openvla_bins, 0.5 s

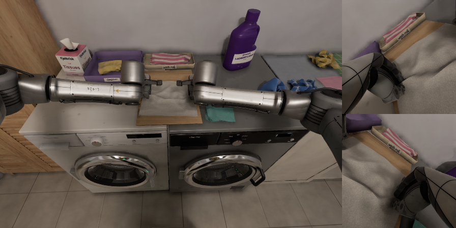R 97 -86 774, 0 64 77, -1 -77 64, 11, tips 17 40 132, 24 66 134, 6 68 134, -11 66 132. L -111 -87 775, 0 64 77, 1 77 -64, 8, tips 18 -44 131, 24 -66 134, 6 -69 134, -11 -68 131. Base. Head 0 49. Camera 548, 0 -66 -75

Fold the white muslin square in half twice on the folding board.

128 128 128 131 128 128 49 128 125 129 128 130 129 128 128 129 128 130 128 128 129 128 133 128 128 49 128 134 130 129 125 129 128 128 129 128 127 128 128 128 128 128 128
